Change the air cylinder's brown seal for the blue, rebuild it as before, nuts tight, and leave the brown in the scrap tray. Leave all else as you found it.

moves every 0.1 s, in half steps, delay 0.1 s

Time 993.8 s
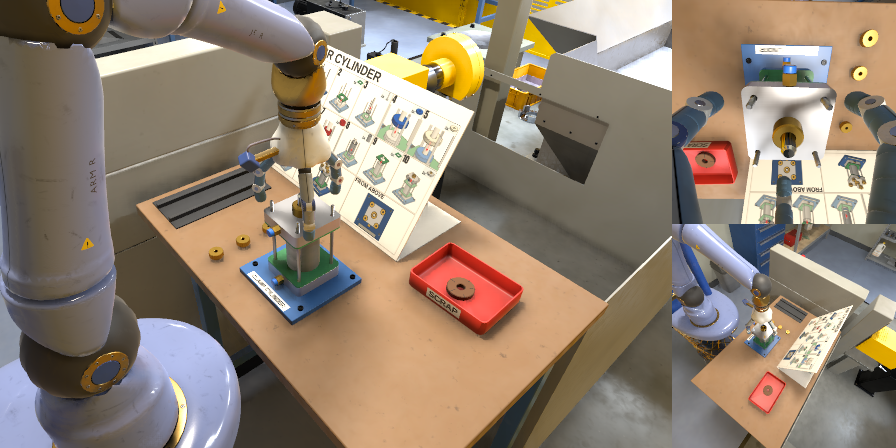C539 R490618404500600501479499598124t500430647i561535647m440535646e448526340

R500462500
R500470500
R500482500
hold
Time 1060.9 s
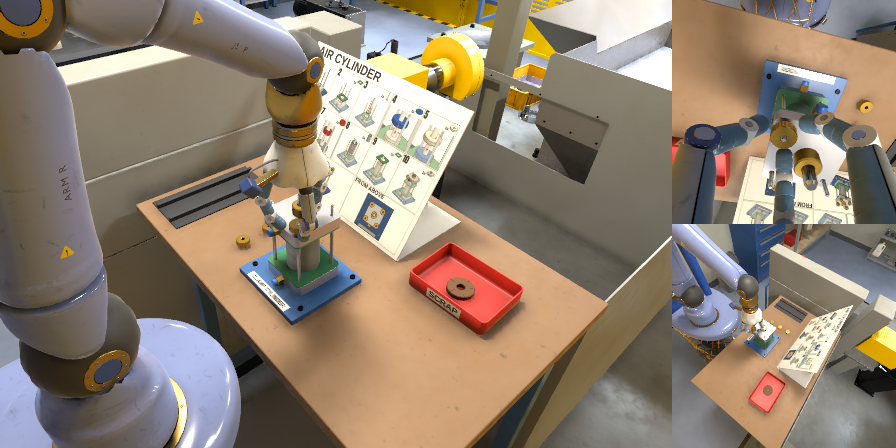C539 R489622393500600500457500590035t500475646i522513647m478513647e444525334

R500500500500500500500
hold
Rt500504500i495498500m504498500
hold
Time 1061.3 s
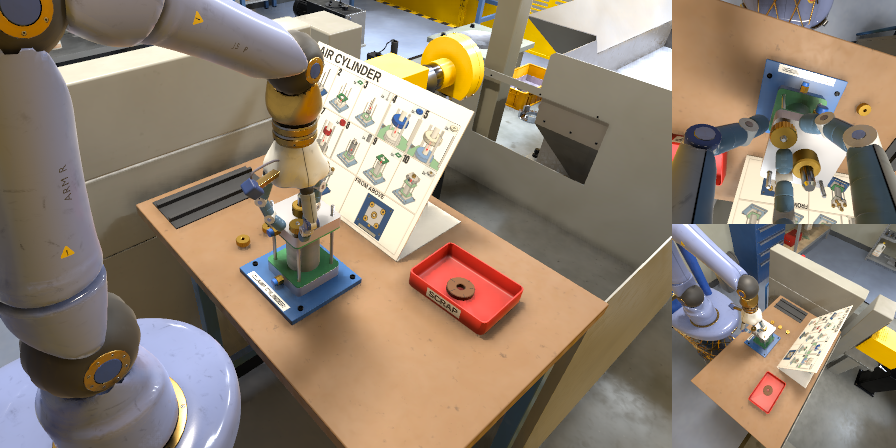C539 R489622393500600500457500590033t500476646i522512647m479513647e444525334

Rt500504500i495497500m504497500
Rt500502499i496497498m504498498
Rt500513494i482490490m517490490
Rt500518491i476486485m523487486
R500498498500516500500t500519490i475486483m525486484
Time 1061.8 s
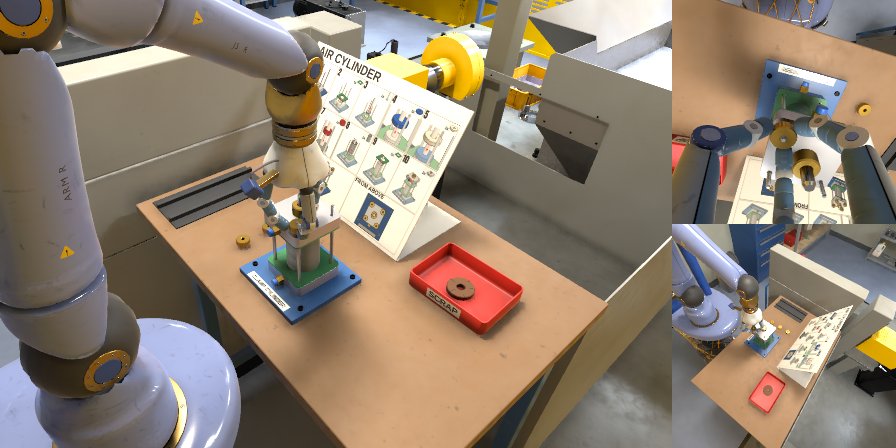C539 R489622393500600500457500590021t500481645i516509646m484509645e444525335

R500498498500552500500t500519490i475486483
R500498498500582500500t500518491
R500498500500594500500t500520489i472485480m527485481
R500498500500594500500t500522488i469484478m529483479
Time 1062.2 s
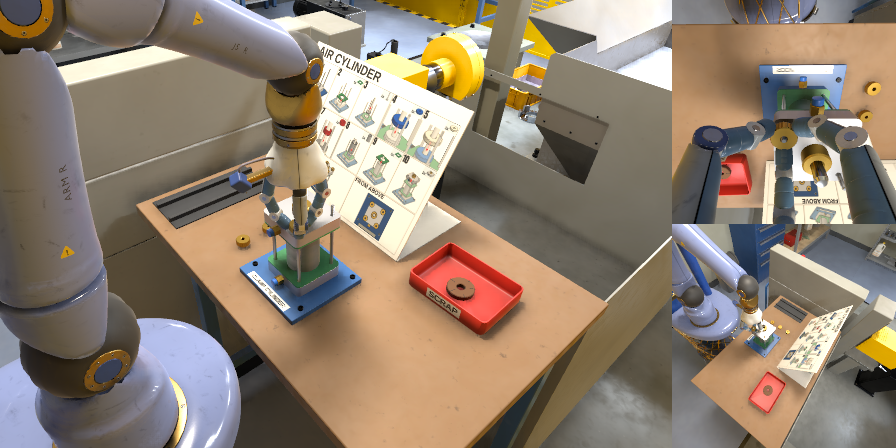C539 R489622393500600500500500600020t500482645i516508645m484509645e444525335

R498498500500590500500t500524486i467483475m531482476
R498498500500572500500m531482477
R500498498500536500500t500523487i468483477m531483478
R500498498500510500500t500521489i470484479m529484480
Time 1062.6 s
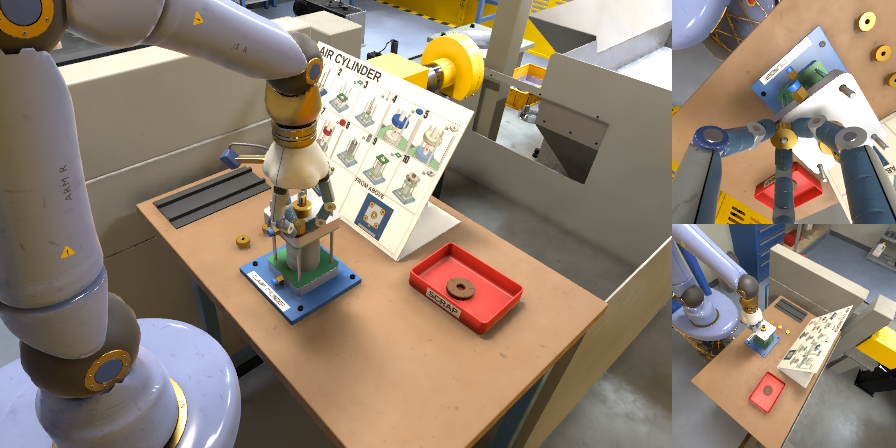C539 R489622393500600500556500583019t500483645i516509645m484509645e444525335

Rt500515493i477488486m522488487
Rt500514494i478489487m521488488
R500498500t500508497i487494494m512493494
Rt500501499i498499499m502499499
Rt500500499i501500500m500500499
Rt500499499i501500499m499501499
Rt500499499i501500499
